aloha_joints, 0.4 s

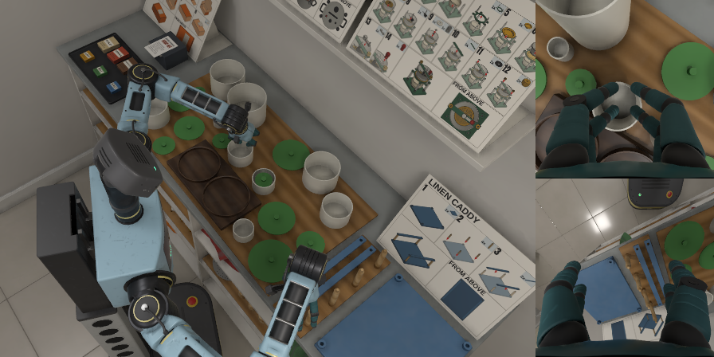R joints 102 62 -81 112 -77 106 143, 420 -249 275, 0 0 -100, 0 100 0, 112, tips 19 -66 131, 19 66 131, -19 66 131, -19 -66 131. L joints 75 84 -84 122 -121 85 8, 433 413 111, 23 33 -91, 83 -56 1, 14, tips 19 15 131, 19 -16 131, -19 -16 131, -19 16 131. Torso joints 678. Base. Camera 189 -650 1492, 17 53 -83, 97 -25 4
[1.304, 1.463, -1.472, 2.133, -2.103, 1.481, 0.134, 0.13, 0.019, 0.015, 0.131, 0.019, -0.016, 0.131, -0.019, -0.016, 0.131, -0.019, 0.016, 0.131, 1.788, 1.075, -1.410, 1.955, -1.336, 1.854, 2.493, 1.00, 0.019, -0.066, 0.131, 0.019, 0.066, 0.131, -0.019, 0.066, 0.131, -0.019, -0.066, 0.131, 0.678, 0.000, 0.000, 0.000]

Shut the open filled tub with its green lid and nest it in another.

[1.262, 1.713, -1.473, 2.173, -2.069, 1.476, 0.285, 0.13, 0.019, 0.015, 0.131, 0.019, -0.015, 0.131, -0.019, -0.016, 0.131, -0.019, 0.017, 0.131, 1.788, 1.074, -1.410, 1.955, -1.337, 1.855, 2.493, 1.00, 0.019, -0.066, 0.131, 0.019, 0.066, 0.131, -0.019, 0.066, 0.131, -0.019, -0.066, 0.131, 0.678, 0.000, 0.000, 0.000]
